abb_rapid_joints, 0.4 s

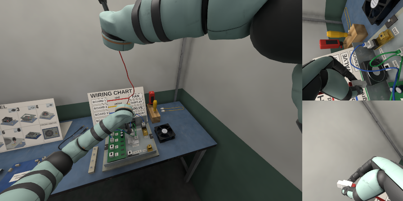R joints 146 19 -115 66 -124 45 -6, 595 176 627, 58 81 -9, 80 -59 -12, 1, tips 14 28 104, 14 46 106, 6 38 53. L joints 49 31 -36 101 50 -109 34, 569 172 186, 26 56 -79, -83 55 12, 0, tips 12 -29 104, 13 -47 105, 6 -37 54. Torso joints 296. Base. Camera 123 5 643, 82 3 -57, 3 -100 0
T_ROB_R: MoveAbsJ [145.9,19.1,-114.6,66.4,-124.5,45.3,-6.2], vmax, fine, tool0;
T_ROB_R: g_MoveTo 1.4;
T_ROB_R: Set_thumb [13.6,28.1,104.1];
T_ROB_R: Set_index [13.9,46.2,105.6];
T_ROB_R: Set_middle [5.7,38.1,52.8];
T_ROB_L: MoveAbsJ [49.3,31.2,-35.9,100.6,50.1,-108.8,34.0], vmax, fine, tool0;
T_ROB_L: g_MoveTo 0.3;
T_ROB_L: Set_thumb [12.1,-29.1,104.1];
T_ROB_L: Set_index [13.5,-47.2,105.2];
T_ROB_L: Set_middle [5.6,-36.9,54.2];
Set_torso [295.6];
Set_base [0.0,0.0,0.0];

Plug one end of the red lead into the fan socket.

T_ROB_R: MoveAbsJ [138.3,28.6,-111.8,74.3,-120.3,36.4,-3.7], vmax, fine, tool0;
T_ROB_R: g_MoveTo 0.0;
T_ROB_R: Set_thumb [16.1,53.1,93.1];
T_ROB_R: Set_index [19.0,20.2,91.2];
T_ROB_R: Set_middle [5.7,37.6,53.1];
T_ROB_L: MoveAbsJ [45.1,38.8,-35.0,98.6,52.8,-80.8,11.9], vmax, fine, tool0;
T_ROB_L: g_MoveTo 0.0;
T_ROB_L: Set_thumb [16.6,-54.8,92.3];
T_ROB_L: Set_index [19.0,-22.2,92.1];
T_ROB_L: Set_middle [5.6,-37.9,52.3];
Set_base [-0.2,-0.2,0.0];
